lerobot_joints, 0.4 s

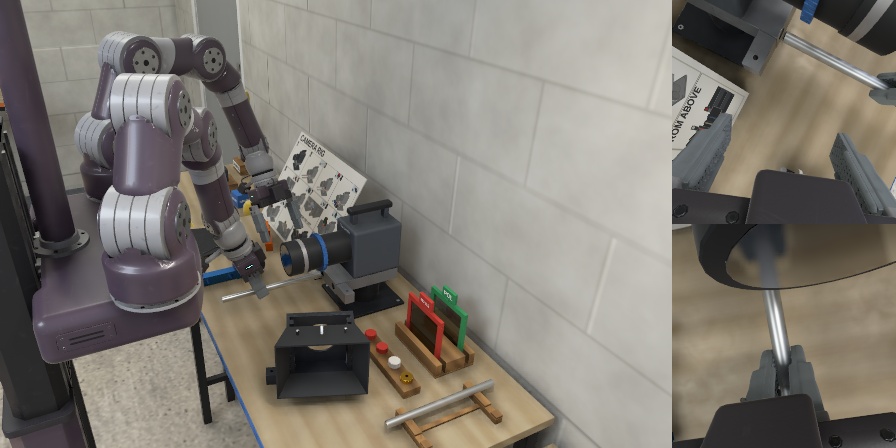R joints -60 29 80 47 -53 22 109, 320 125 75, 35 0 -94, 0 -100 0, 14. L joints 24 26 59 72 48 37 -141, 425 245 149, 13 -44 -89, -96 -28 0, 94. Torso joints 839. Base. Camera -10 -920 823, 40 79 -47, 89 -45 1
{"right_j1.pos": -59.8, "right_j2.pos": 29.1, "right_j3.pos": 79.6, "right_j4.pos": 46.8, "right_j5.pos": -52.6, "right_j6.pos": 22.1, "right_j7.pos": 108.6, "right_grip.pos": 15, "left_j1.pos": 24.4, "left_j2.pos": 25.7, "left_j3.pos": 59.1, "left_j4.pos": 72.3, "left_j5.pos": 48.3, "left_j6.pos": 37.2, "left_j7.pos": -140.8, "left_grip.pos": 100, "t1.pos": 839.0, "forward.pos": 0.0, "left.pos": 0.0, "turn_left.pos": 0.0}

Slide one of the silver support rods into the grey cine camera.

{"right_j1.pos": -58.7, "right_j2.pos": 30.0, "right_j3.pos": 78.4, "right_j4.pos": 46.5, "right_j5.pos": -52.4, "right_j6.pos": 22.1, "right_j7.pos": 107.3, "right_grip.pos": 7, "left_j1.pos": 24.4, "left_j2.pos": 25.8, "left_j3.pos": 59.1, "left_j4.pos": 72.3, "left_j5.pos": 48.3, "left_j6.pos": 37.2, "left_j7.pos": -140.8, "left_grip.pos": 100, "t1.pos": 839.1, "forward.pos": -0.1, "left.pos": -0.1, "turn_left.pos": 0.0}
